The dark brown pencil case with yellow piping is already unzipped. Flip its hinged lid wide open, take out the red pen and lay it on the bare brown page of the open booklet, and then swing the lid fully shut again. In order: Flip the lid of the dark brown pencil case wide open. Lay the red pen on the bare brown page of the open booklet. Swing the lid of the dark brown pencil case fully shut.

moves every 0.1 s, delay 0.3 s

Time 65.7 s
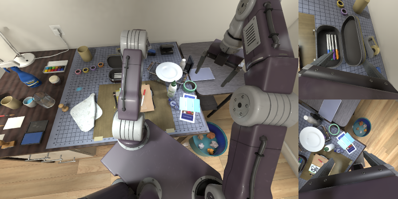C559 R560602341500600500578500438110e554558282 L457656424458582540524468592110e481563345

L501504471487499486500
L501506473487500486500
L502509476487500487500
L501512478488500488500
L501514481490501488500
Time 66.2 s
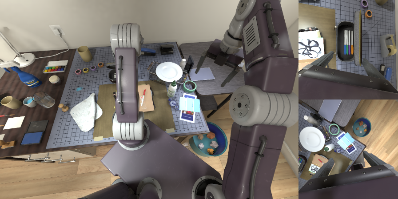C559 R560602341500600500578500438110e554558283 L458656408476595522512481597110e475556340

L501514485492501491500
L501513489494500494500
L501509493497500496500
L500505495
L500502496
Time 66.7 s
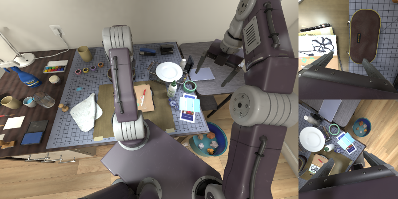C559 R560602341500600500578500438110e554558282 L459663397497600503510498599110e469560342

hold
hold
hold
L501489498
L501478496
